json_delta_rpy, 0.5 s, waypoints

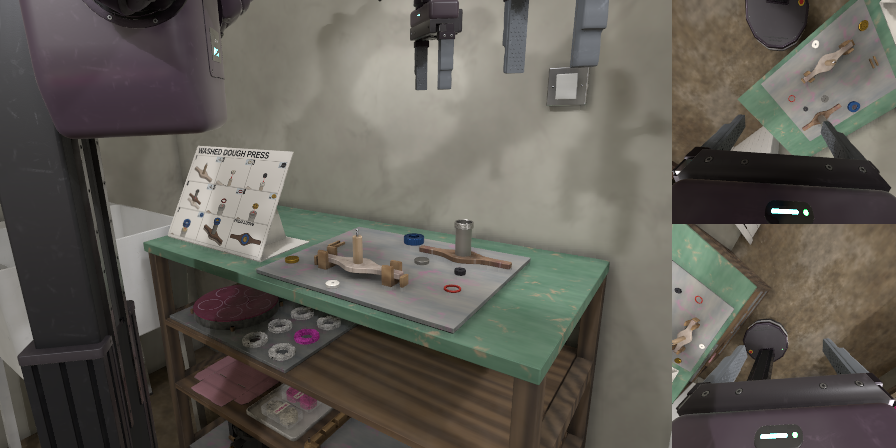R 475 -254 1276, 0 0 -100, 0 -100 0, 110. L 481 99 1261, 0 0 -100, 0 100 0, 110. Camera 211 -698 1253, 11 95 -27, 99 -13 -4

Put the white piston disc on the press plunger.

{"right": {"position": {"x": 0.0, "y": -0.8, "z": 0.0}, "rotation": {"roll": 0.0, "pitch": 0.0, "yaw": -0.1}}, "left": {"position": {"x": -36.0, "y": 23.8, "z": -75.1}, "rotation": {"roll": 0.0, "pitch": 0.1, "yaw": 0.3}, "grip": 0.66}}
